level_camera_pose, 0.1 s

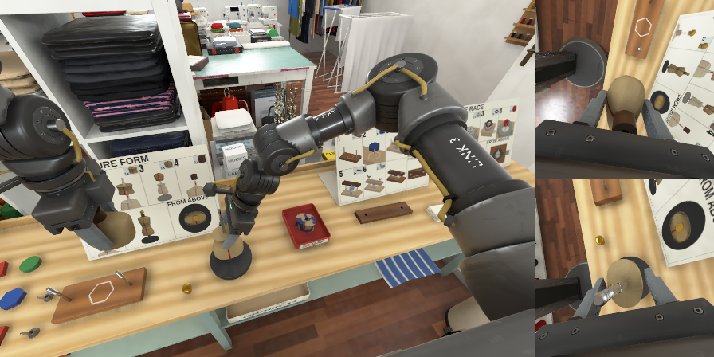R -114 506 315, -45 88 -12, -25 0 97, 62. L -294 340 222, 0 100 0, -28 0 96, 56. Base. Camera 655, 0 69 72, 100 0 0
R471627329455588488475500597062 L427585305500600500472500596056 B500500500

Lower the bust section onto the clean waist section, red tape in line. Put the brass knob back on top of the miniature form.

R471626329455588488475500597069 L427585306500600500472500596046
